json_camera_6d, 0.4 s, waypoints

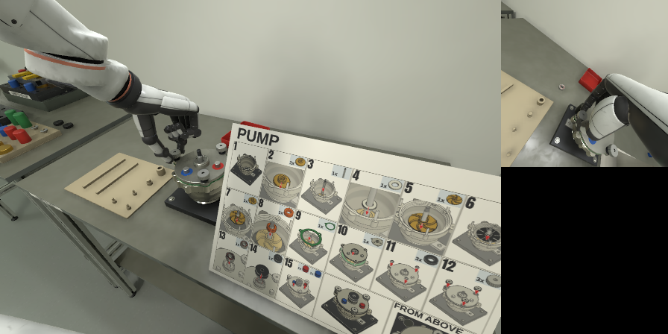R -188 -38 567, 5 77 63, 45 -58 67, 7, tips 22 46 176, 22 87 178, 9 62 101, -14 57 90, -30 56 81. Camera 1321, -5 -77 -63
{"arm": {"position": [-0.188, -0.038, 0.567], "rotation": [-0.889, -0.253, 0.381, 0.455, -0.581, 0.675], "gripper": 0.007, "thumb": [0.022, 0.046, 0.176], "index": [0.022, 0.087, 0.178], "middle": [0.009, 0.062, 0.101], "ring": [-0.014, 0.057, 0.090], "little": [-0.030, 0.056, 0.081]}}

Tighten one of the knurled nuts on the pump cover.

{"arm": {"position": [-0.188, -0.039, 0.568], "rotation": [-0.724, -0.407, 0.557, 0.688, -0.485, 0.539], "gripper": 0.000, "thumb": [0.024, 0.069, 0.169], "index": [0.026, 0.065, 0.169], "middle": [0.009, 0.063, 0.095], "ring": [-0.014, 0.058, 0.084], "little": [-0.030, 0.058, 0.076]}}
